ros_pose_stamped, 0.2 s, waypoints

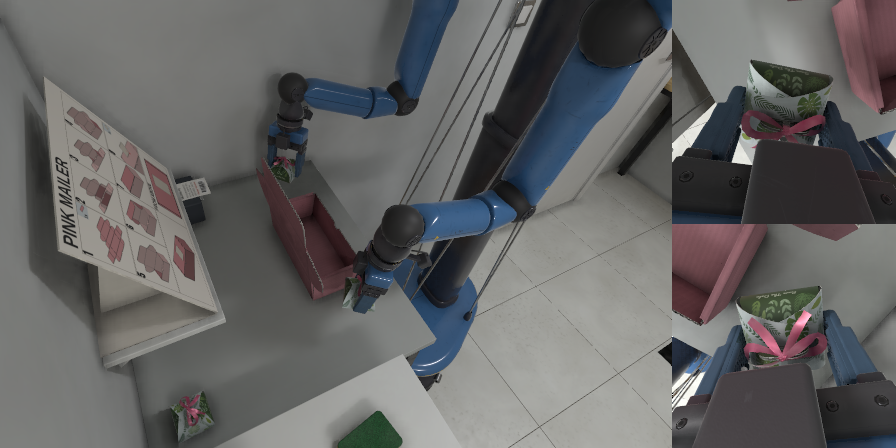R 458 -231 136, 16 11 -98, 70 -72 3, 69. L 460 210 137, 19 -8 -98, -53 -85 -3, 68. Base. Camera 772 573 875, -35 -56 -75, -89 45 8
right_pose: {position: {x: 0.4579, y: -0.2311, z: 0.1364}, orientation: {x: -0.922, y: -0.375, z: -0.095, w: 0.024}}
right_gripper: {position: 0.0687}
left_pose: {position: {x: 0.4601, y: 0.2102, z: 0.1366}, orientation: {x: 0.956, y: -0.275, z: 0.100, w: 0.013}}
left_gripper: {position: 0.0679}
base: {forward: 0.0000, left: 0.0000, turn_left: 0.000}

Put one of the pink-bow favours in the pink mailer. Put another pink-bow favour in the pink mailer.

right_pose: {position: {x: 0.4559, y: -0.2032, z: 0.1371}, orientation: {x: -0.875, y: -0.473, z: -0.092, w: 0.038}}
right_gripper: {position: 0.0630}
left_pose: {position: {x: 0.4578, y: 0.1830, z: 0.1383}, orientation: {x: 0.921, y: -0.377, z: 0.097, w: 0.030}}
left_gripper: {position: 0.0624}
